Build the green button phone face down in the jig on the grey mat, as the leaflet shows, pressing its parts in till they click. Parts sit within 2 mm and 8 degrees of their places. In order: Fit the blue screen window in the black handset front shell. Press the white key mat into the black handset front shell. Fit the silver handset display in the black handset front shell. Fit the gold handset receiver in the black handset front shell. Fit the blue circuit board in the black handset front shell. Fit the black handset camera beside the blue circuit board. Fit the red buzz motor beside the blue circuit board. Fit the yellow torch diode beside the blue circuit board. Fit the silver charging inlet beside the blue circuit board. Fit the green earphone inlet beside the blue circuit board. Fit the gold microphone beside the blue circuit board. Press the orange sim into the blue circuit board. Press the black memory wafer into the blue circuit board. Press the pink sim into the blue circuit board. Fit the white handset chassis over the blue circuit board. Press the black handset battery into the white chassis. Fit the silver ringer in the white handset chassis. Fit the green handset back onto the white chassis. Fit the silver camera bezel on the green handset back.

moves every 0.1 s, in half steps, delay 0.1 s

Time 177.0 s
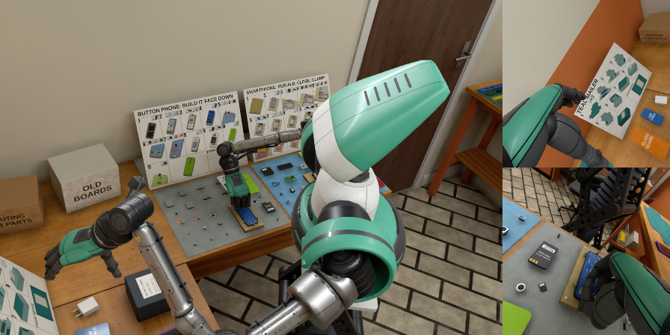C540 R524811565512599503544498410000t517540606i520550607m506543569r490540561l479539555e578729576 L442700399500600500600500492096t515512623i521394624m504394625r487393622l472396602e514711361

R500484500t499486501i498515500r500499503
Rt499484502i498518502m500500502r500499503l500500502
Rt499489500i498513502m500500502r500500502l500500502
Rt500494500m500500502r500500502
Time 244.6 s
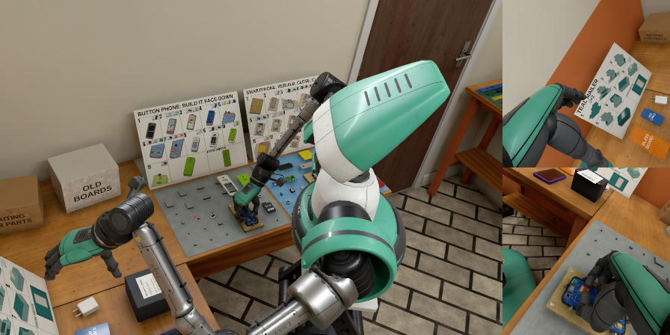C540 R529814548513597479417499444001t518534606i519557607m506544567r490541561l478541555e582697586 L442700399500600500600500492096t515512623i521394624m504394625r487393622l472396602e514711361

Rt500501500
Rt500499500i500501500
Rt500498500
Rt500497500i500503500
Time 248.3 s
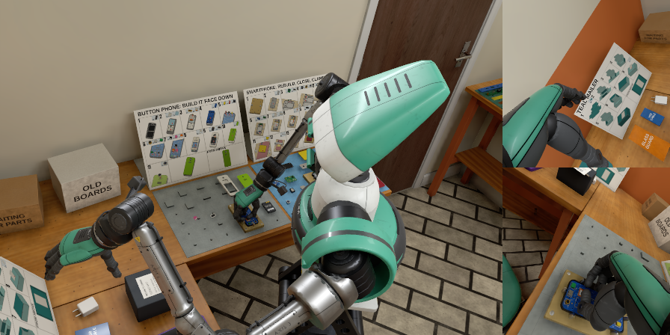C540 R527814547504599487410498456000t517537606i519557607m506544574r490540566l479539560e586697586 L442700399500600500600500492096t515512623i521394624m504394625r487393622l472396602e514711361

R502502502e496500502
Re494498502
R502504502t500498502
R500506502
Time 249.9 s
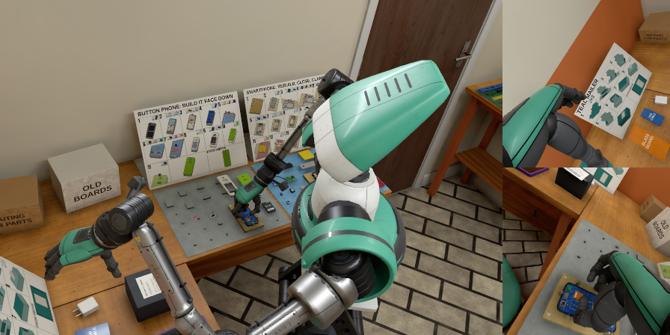C540 R527810547504599487410498456015t517526607i517567607m506544574r490540566l479539560e588693586 L441700399500600500600500492096t515512623i521394624m504394625r487393622l472396602e514711361

R500506500t500505500i500495501
R500510500t500510500i501490501
R500512500t500502499i500498499
R500512500502500500500t501507497i501494496m500500498r500500498l500500498
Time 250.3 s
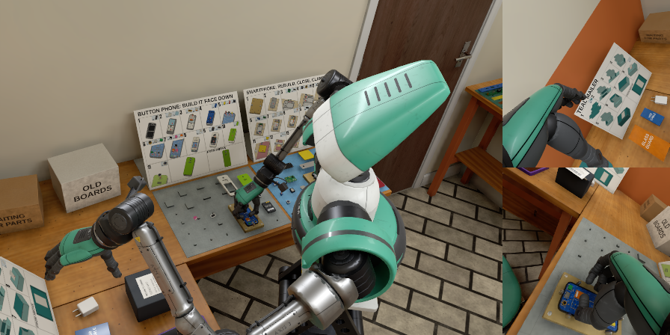C540 R527811548504599487410498456005t517532607i518561608m506544574r490540566l479539560e587694586 L442700399500600500600500492096t515512623i521394624m504394625r487393622l472396602e514711361

R500512498t500499500i500497500m499500500r500500501l500499500
R500510498t500501500m500500501r500500501
R500508500t500501501i500498502m500500501r500500501l500500501
R500506500t500503500e492502503
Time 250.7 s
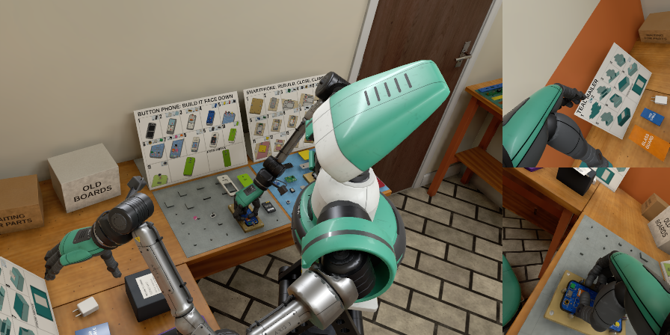C540 R527814547504599488410498456002t517533606i518558608m506543574r490540566l478538560e586696586 L442700399500600500600500492096t515512623i521394624m504394625r487393622l472396602e514711361

R500504500t500503499i501495498r500500499e490500501
R500502500t501508496i502491495m500500497r500500497l501501498
R500500502t501510495i502489494
Rt500500502i499504502m500500501r500500501l500500501
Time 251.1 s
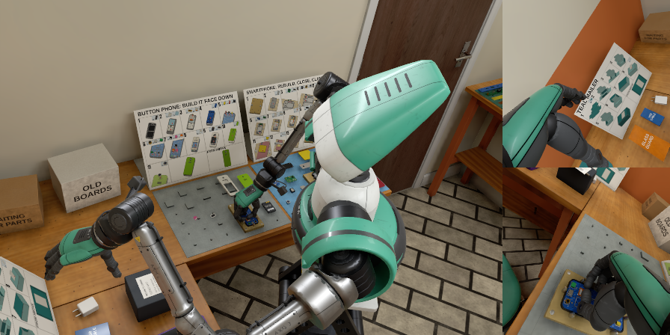C540 R527814547504599488410498456000t518539604i520552605m506543572r490540565l479539559e585696586 L442700399500600500600500492096t515512623i521394624m504394625r487393622l472396602e514711361

Rt500497502l500500501
R500500500t500497502
hold
R500500500t500499501
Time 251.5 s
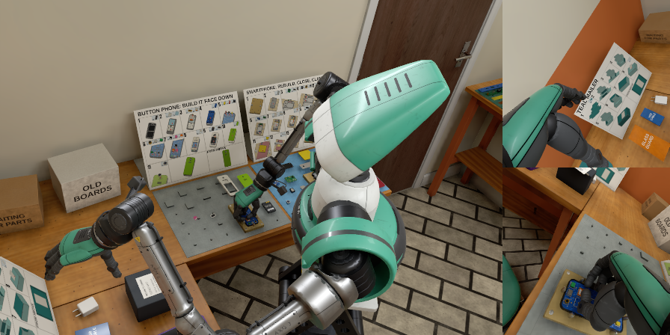C540 R527814548504599488410498456000t518538606i519557608m506543574r490540566l479540559e585696586 L442700399500600500600500492096t515512623i521394624m504394625r487393622l472396602e514711361

hold
R502500498t500498501l500499501
R502500500
Ri500501500
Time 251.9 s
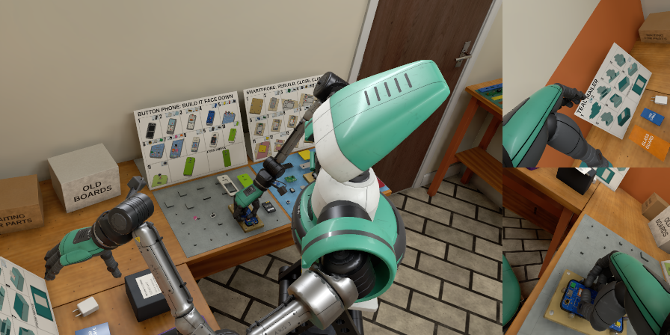C540 R527814547504599488410498456000t518537606i518557608m506543574r490540566l479539560e585696586 L441700399500600500600500492096t515512623i521394624m504394625r487393622l472396602e514711361

R500502502
R500504502t499499502
hold
R500506502
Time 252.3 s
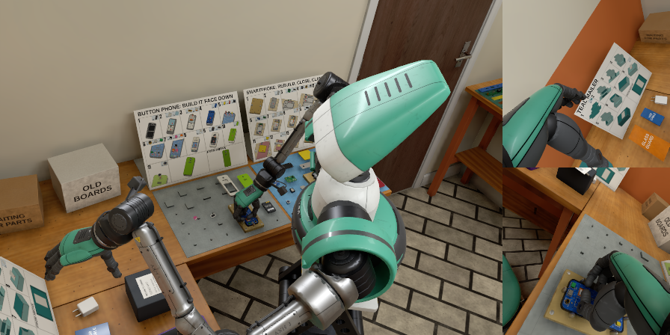C540 R527814547504599488410498456000t518537606i519558608m506543574r490540566l478539560e585696586 L442700399500600500600500492096t515512623i521394624m504394625r487393622l472396602e514711361

Rt499498502
R500504502
R500498502e498498502
R500492502t500493503i499504501e498492500 Le500498500
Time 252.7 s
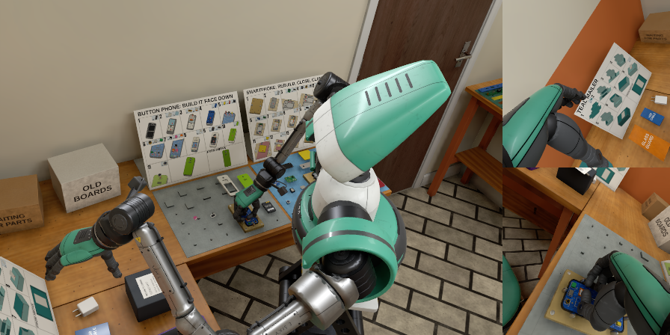C540 R527814547504599488410498456000t517537606i519558608m506543574r490540566l478539560e585696586 L442701399500600500600500492096t515512623i521394624m504394625r487393622l472396602e514711361

R498488502t500487502i498511500
R500486500t500488502i499509500
R498482500t500494500
R500480500t500500498
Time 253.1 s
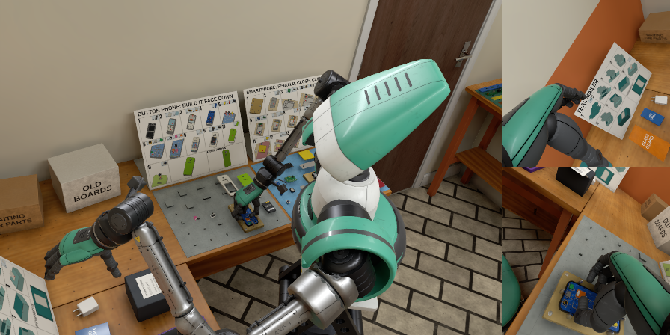C540 R527811548504599488410498456016t517524609i517567608m506543574r490540566l478539560e586694586 L441700399500600500600500492096t515512623i521394624m504394625r487393622l472396602e514711361

hold
R500496500
hold
hold
hold
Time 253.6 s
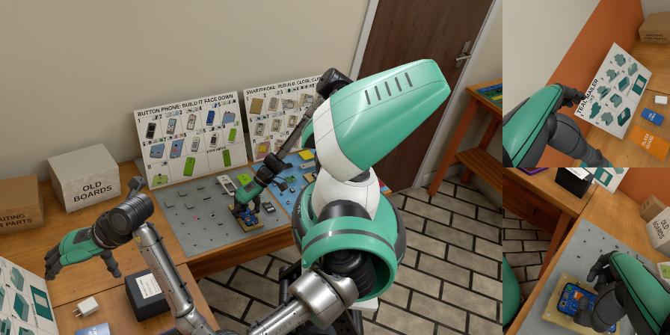C540 R527810548504599487410498456014t517526606i517568608m506543574r490540566l478539560e587692586 L441700399500600500600500492096t515512623i521394624m504394625r487393622l472396602e514711361

hold
Re506504496
hold
Re514508497 Le498502502
hold
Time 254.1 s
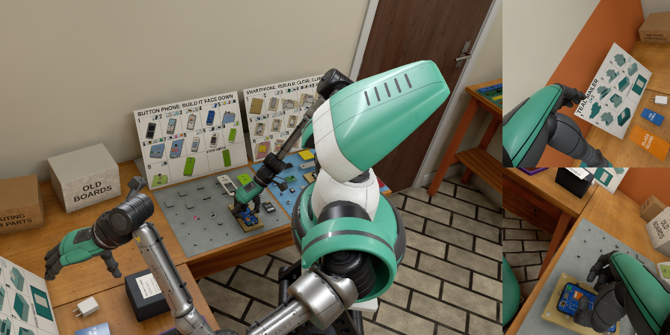C540 R527810548504599487410498456014t517526606i517568608m506543574r490540566l478539560e587693586 L442701399500600500600500492096t515512623i521394624m504394625r487393622l472396602e514711361

hold
Re510506499 Le500500500
R500500498
hold
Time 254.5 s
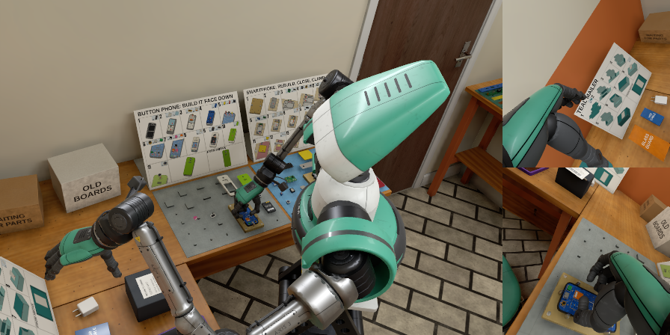C540 R527810548504599488410498456014t517526606i517568608m506543574r490540566l478539560e590694586 L441700399500600500600500492096t515512623i521394624m504394625r487393622l472396602e514711361

Re512506497 Le500500500
hold
hold
R498498500502506502500t500501500i500498500e514506495
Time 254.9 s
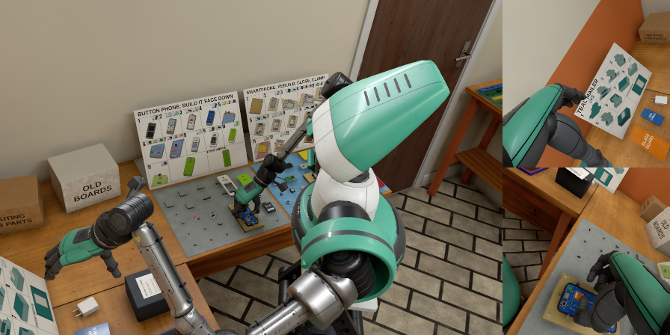C540 R527810547504599488410498456014t517526606i517568608m506543574r490540566l478539560e592695585 L442700399500600500600500492096t515512623i521394624m504394625r487393622l472396602e514711361

R490496501504514504500i500498499l500500499
R480496501508524505500t501507498i501494497m500500498r500500498l501501498
R474498502510532503500t500502500i500499500m499500500r500501500l501500500
R466500500512534503500t500504499i500495499m500500499r500500499l500500499
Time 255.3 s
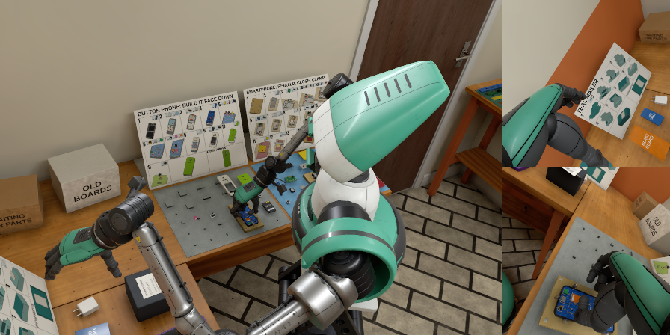C540 R524809548500600491405497467009t518530605i518564606m506543573r490540565l479539559e590695586 L442700399500600500600500492096t515512623i521394624m504394625r487393622l472396602e514711361

R460500501514534503500t500499501i500501501m500500501r500500501l500500501
R458500501514534503500t500501500i500498500
R458500501514536503500t500499501i500502501
R458502499514534501500i500501501
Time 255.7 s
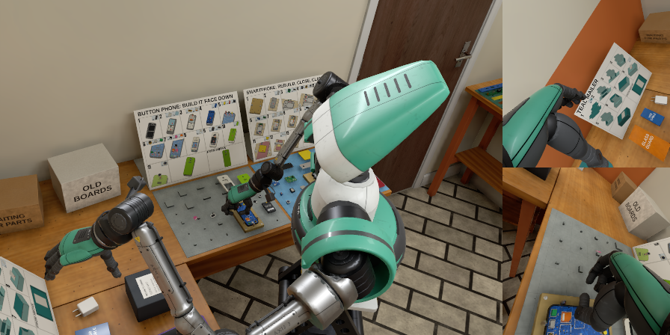C540 R516810548497600500400497492007t518531606i518563607m506543574r490540566l479539560e581697586 L441700399500600500600500492096t515512623i521394624m504394625r487393622l472396602e514711361

R458502499514534499500
R456502501514534499500e446526494
R456500501514534499500e446528492
R460502499512534497500
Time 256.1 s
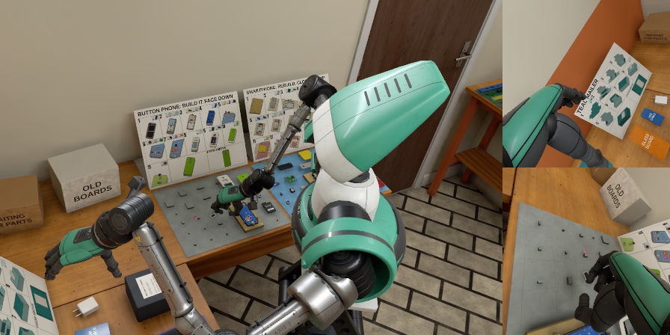C540 R507810549499600510401497516009t518530606i518564608m506543574r490540566l479539560e570702585 L441700399500600500600500492096t515512623i521394624m504394625r487393622l472396602e514711361

R456498499512534497500
R456498499512536497500
R454500501514536497500
R456502499512534495500
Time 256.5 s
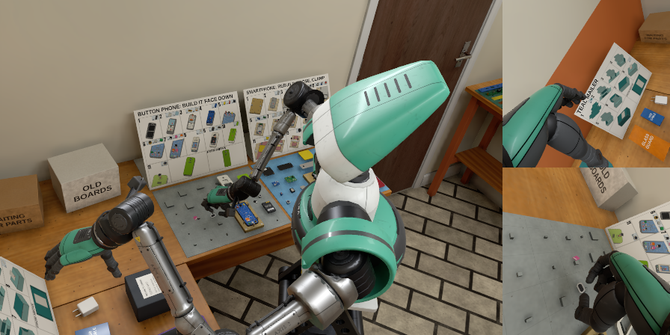C540 R499810549504598518408497540009t518530606i518564608m506543574r490540566l479539560e557708581 L442700399500600500600500492096t515512623i521394624m504394625r487393622l472396602e514711361

R456500499513534493500
R454500499511534493500
R456502499511534493500
R460504499511534493500e439520457
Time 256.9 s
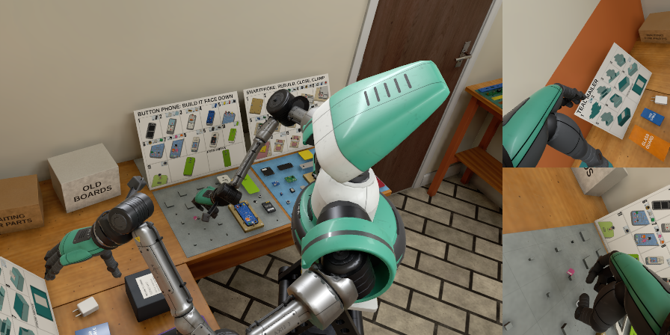C540 R490811549514596523421497561009t518530606i518564608m506543574r490540566l479539560e545713575 L441700399500600500600500492096t515512623i521394624m504394625r487393622l472396602e514711361

R466506500511532491500
R474512500509526493500
R486518499504520494500
R494514500502512498500
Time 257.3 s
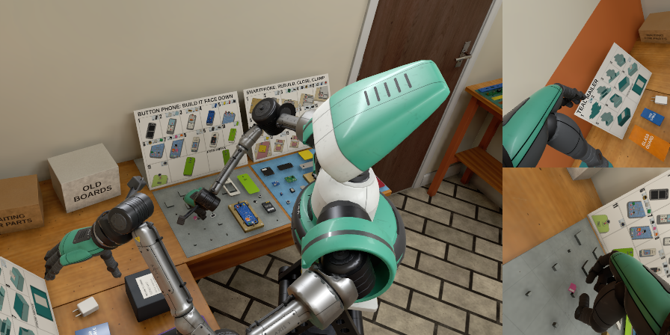C540 R484813549525594525435497576009t518530606i518564608m506543574r490540566l479539560e536717567 L441701399500600500600500492096t515512623i521394624m504394625r487393622l472396602e514711361

hold
R500500500
hold
R500502500
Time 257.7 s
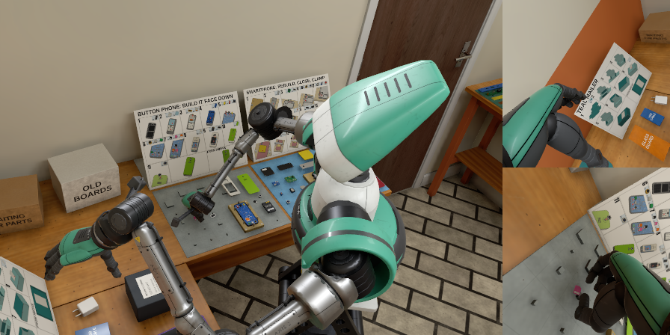C540 R483814549526593525438497578009t518530606i518564608m506543574r490540566l479539560e535718566 L442700399500600500600500492096t515512623i521394624m504394625r487393622l472396602e514711361

R500512498502498498500
R500522498
R500520498500500498500
R500510500
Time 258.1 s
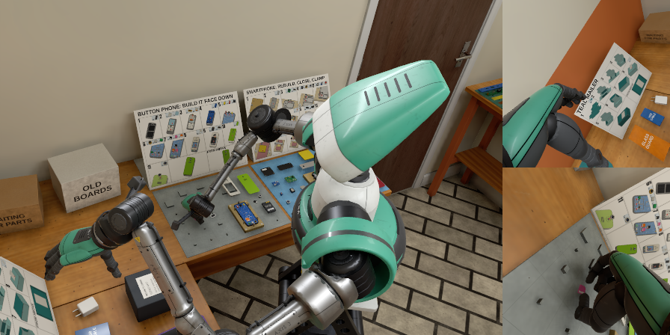C540 R483817548527593526437497578009t518530606i518564608m506543574r490540566l479539560e534720564 L441700399500600500600500492096t515512623i521394624m504394625r487393622l472396602e514711361

hold
hold
R500500500
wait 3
Rt500503500i500497500
R502500500t500505500i500495500
Ri500495500
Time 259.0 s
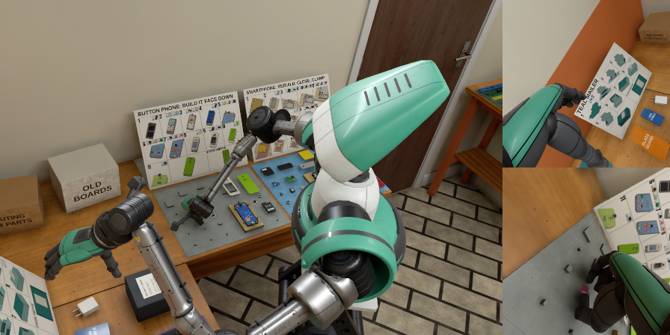C540 R483818548527593525437497578007t518531606i518563608m506543574r490540566l479539560e534720564 L441700399500600500600500492096t515512623i521394624m504394625r487393622l472396602e514711361

Ri501495500
R500500500i501495500
Rt500498499i500498498
Rt500501498i500496497m500500497r500500497l500500498
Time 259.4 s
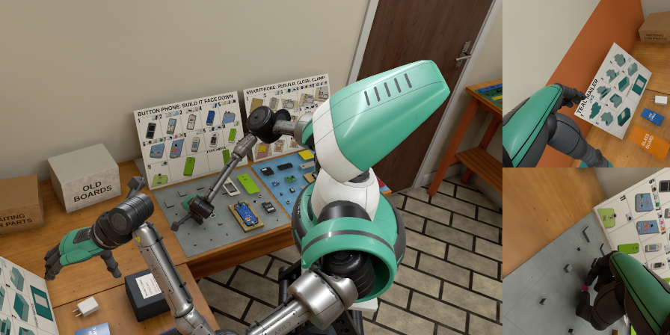C540 R483818548527593525437497578002t517534607i519558609m506543574r490540566l479539560e534720564 L441700399500600500600500492096t515512623i521394624m504394625r487393622l472396602e514711361

Ri500497498
Ri500498500m500500497r500500497l501500497
Rm500500497r500500497
Rl500501498
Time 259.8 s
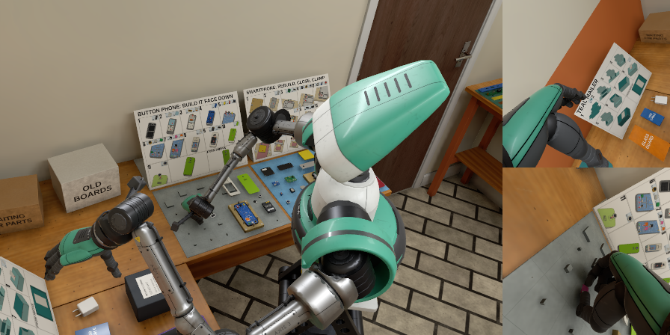C540 R483818548527593525437497578002t517534606i518558608m506543571r490540563l479539557e534720564 L441700399500600500600500492096t515512623i521394624m504394625r487393622l472396602e514711361

R500498500r500501498
hold
R500496500t500501500i500497499l500500499
R500494500t500501500
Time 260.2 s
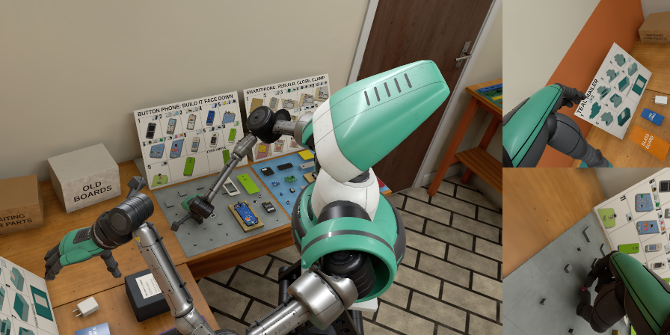C540 R483818548527593525437497578000t518535605i519556608m506543569r490541561l478540555e534720564 L441700399500600500600500492096t515512623i521394624m504394625r487393622l472396602e514711361

R500490500t500504501i501496500m500500506r500499505l500499504
R500490500t500504501i500496500
R500490500
R500490500t500503500i500498500
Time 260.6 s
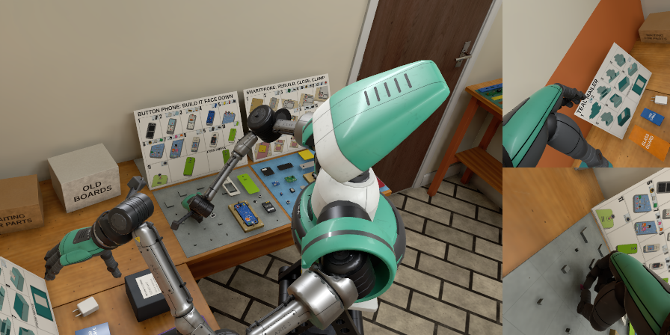C540 R483816548527593525437497578000t518538606i519552608m506543574r490540565l478539559e534719565 L441700399500600500600500492096t515512623i521394624m504394625r487393622l472396602e514711361

R500490500t500504500i500499500
R500492500t500504500
Rt500501499i500498499
Rt501502498i501495498m500500497r500501498l501500498
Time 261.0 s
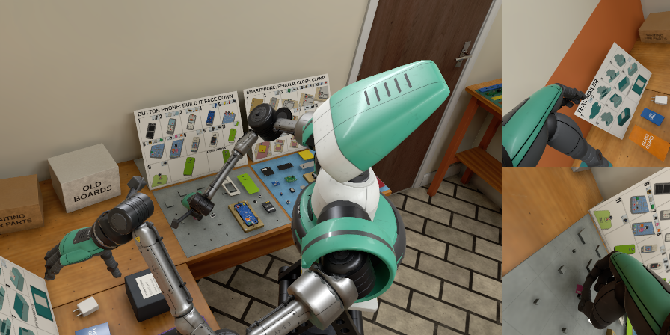C540 R483814548527593525437497578000t517541607i519552608m506543574r490540566l478539559e535718565 L441700399500600500600500492096t515512623i521394624m504394625r487393622l472396602e514711361

Rr500500497
Ri501496498m500500497l501500497
R500500500498500502500m500500498r500500498
R502500502491500509500t500500499i500501499m500500499l500500499
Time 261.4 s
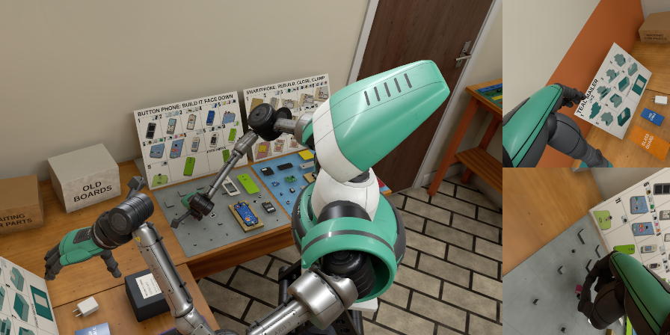C540 R483814548527593525437497578000t518540606i520551608m507543571r491540563l479539556e535718565 L441700399500600500600500492096t515512623i521394624m504394625r487393622l472396602e514711361

R506498506482500521500t500495500i499507499m500500502r500500502l500500502
R507498509478500526500t500492501i498512500
R505498508476502528500t500492501e543478537
R503498508476502526500t500495500m500500502r500500502l500500502
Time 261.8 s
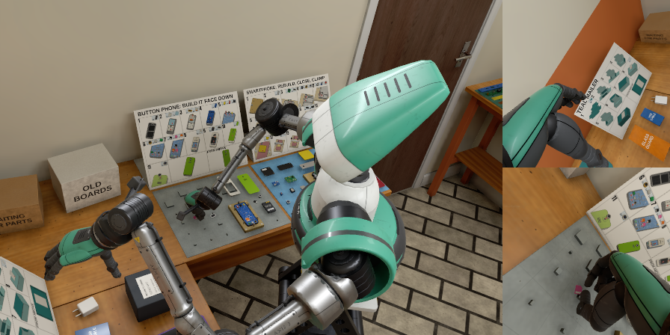C540 R484814549511599511438498579004t518533607i518561608m507543573r491540564l479539558e542715572 L442700399500600500600500492096t515512623i521394624m504394625r487393622l472396602e514711361

R503498508476500526500
R506498506476500526500
R506498506478502526500
R504498504485502517500
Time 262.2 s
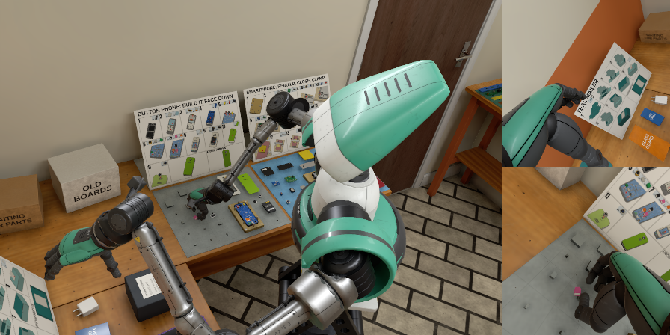C540 R484814550493600495439500579007t518531606i518563608m507543574r491540566l479539560e551712578 L441701399500600500600500492096t515512623i521394624m504394625r487393622l472396602e514711361

hold
R500504500
R500510500
R500514500
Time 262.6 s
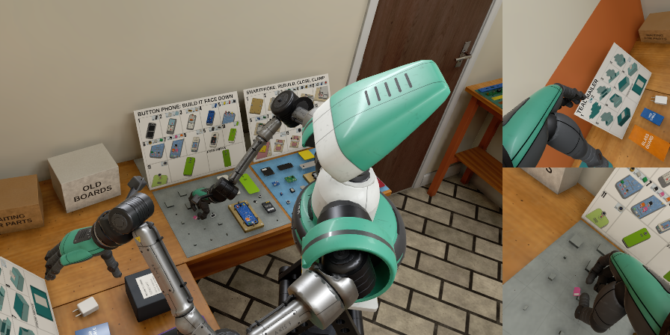C540 R484815550490599492439500579007t518531606i518563608m507543574r491540566l479539560e553713578 L441700399500600500600500492096t515512623i521394624m504394625r487393622l472396602e514711361

R500512500
R500510500
R500506500
R500502502
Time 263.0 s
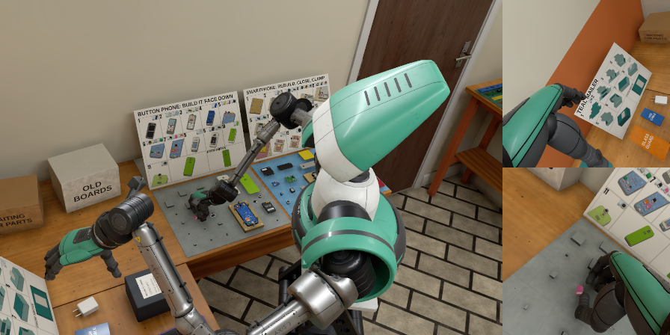C540 R484817550490599492439501579007t518531606i518563608m507543574r491540566l479539560e552714578 L442700399500600500600500492096t515512623i521394624m504394625r487393622l472396602e514711361

R498500504
R498500506
R498500504
R498498506
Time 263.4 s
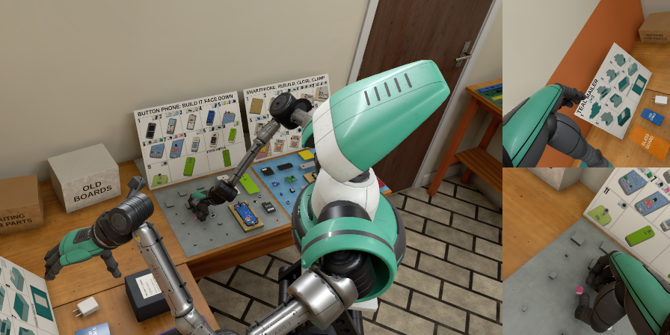C540 R483817551490599492439501579007t518531606i518563608m507543574r491540566l479539560e552714578 L441700399500600500600500492096t515512623i521394624m504394625r487393622l472396602e514711361

R496498506
R496500506
R498500504
R498500504
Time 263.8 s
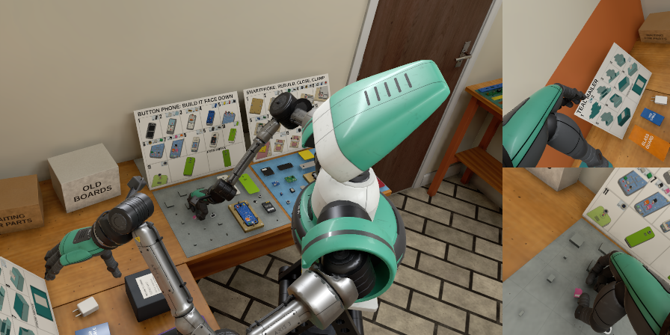C540 R483817552490599492439500579007t518531606i518563608m507543574r491540566l479539560e552714578 L441700399500600500600500492096t515512623i521394624m504394625r487393622l472396602e514711361

R498498504
R498496502
R502492500
R508482501
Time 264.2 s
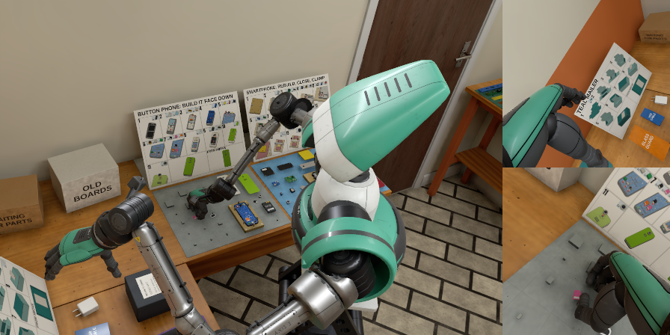C540 R482817552490599492439500579007t518531606i518563608m507543574r491540566l479539560e552713578 L441700399500600500600500492096t515512623i521394624m504394625r487393622l472396602e514711361

R512476501
R510482499
hold
R500498500
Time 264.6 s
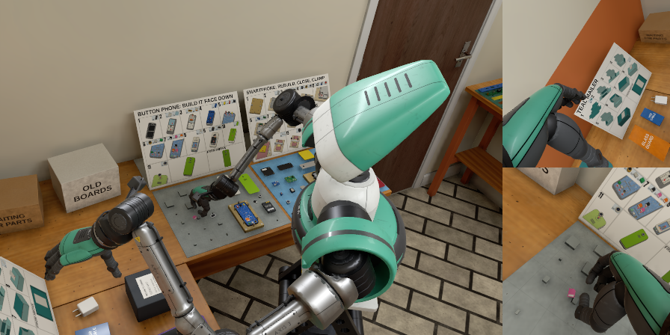C540 R484813552490599492439500579007t518531606i518563608m507543574r491540566l479539560e554711579 L442700399500600500600500492096t515512623i521394624m504394625r487393622l472396602e514711361

hold
hold
hold
R500500500500492500500t500499500i500501500
R498500500500482500500
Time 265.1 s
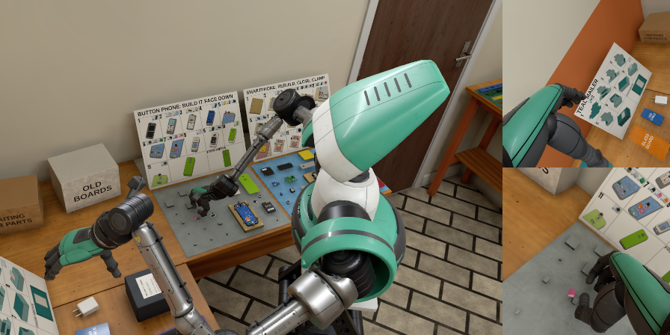C540 R484813552490599492439500579007t518531606i518563608m507543574r491540566l479539560e555711580 L441700399500600500600500492096t515512623i521394624m504394625r487393622l472396602e514711361

R496500500500472500500
R494498500500466500500
R494498500500462500500
R494498498500462502500e508486507
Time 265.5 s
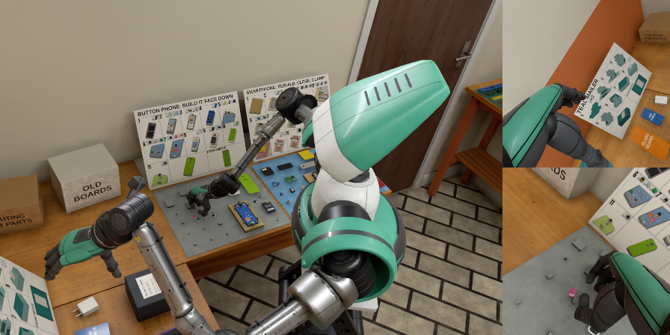C540 R483813552492599490424500565009t518530606i518564608m507543574r491540566l479539560e557709581 L441700399500600500600500492096t515512623i521394624m504394625r487393622l472396602e514711361

R494500500498462502500
R494500498498460500500
R494498500500460500500
R494498500500462500500
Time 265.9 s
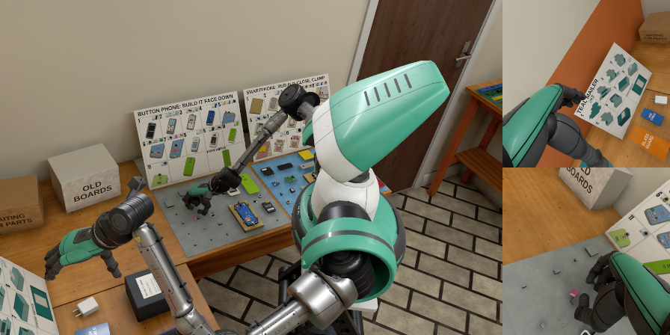C540 R482813552495599488409500541009t518530606i518564608m507543574r491540566l479539560e559707582 L441700399500600500600500492096t515512623i521394624m504394625r487393622l472396602e514711361

R496500498500462500500
R496500498500462500500
R496498498498462500500
R496500498498462500500
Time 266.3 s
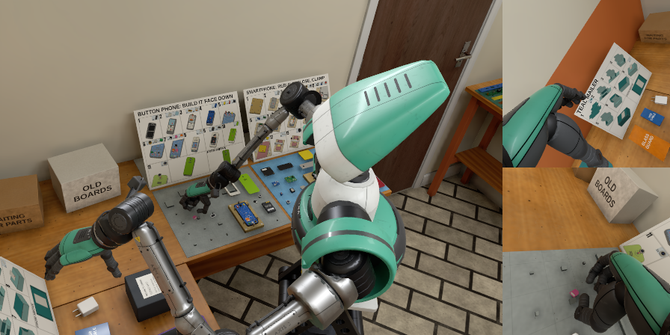C540 R481813551498599487401500515009t518530606i518564608m507543574r491540566l479539560e559705583 L442700399500600500600500492096t515512623i521394624m504394625r487393622l472396602e514711361

R494498496500462500500
R494500496500462500500
R496498496500462500500
R496500496500460500500
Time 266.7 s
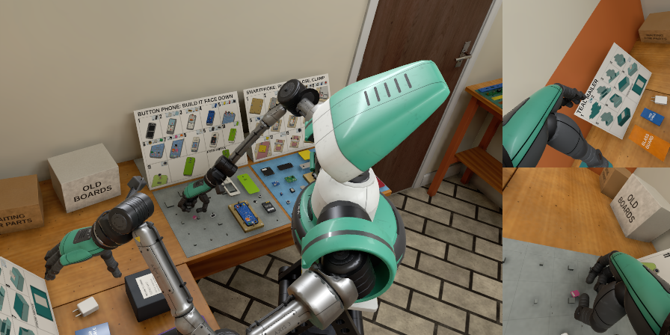C540 R480813551501599487400500491009t518530606i518564608m507543574r491540566l479539560e556703582 L442700399500600500600500492096t515512623i521394624m504394625r487393622l472396602e514711361

R496498496500460500500
R498500498500462498500
R498500496500462498500e463486483
R498500496500462500500
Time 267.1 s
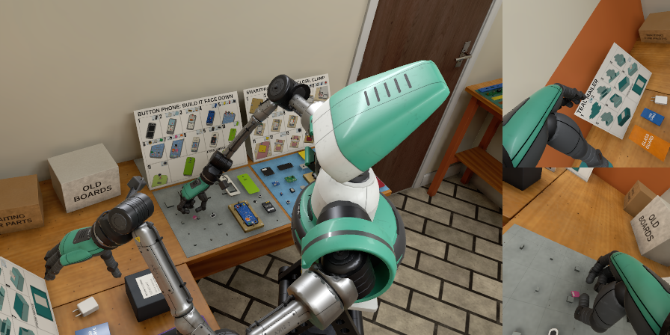C540 R480813550505599488407500463009t518530606i518564608m507543574r491540566l479539560e547698579 L441700399500600500600500492096t515512623i521394624m504394625r487393622l472396602e514711361

R500500496500462500500
R502502496498462498500e477506486
R500504496500468498500
R502508496500478500500
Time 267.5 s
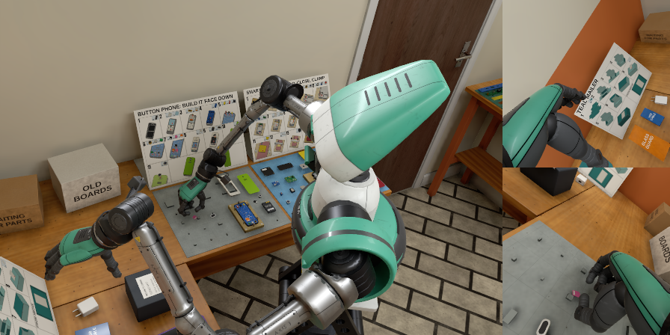C540 R480814549509599490422501437009t518530606i518564608m507543574r491540566l479539560e541699576 L442700399500600500600500492096t515512623i521394624m504394625r487393622l472396602e514711361

R500506496500488500500
R500504500
R500500500
hold
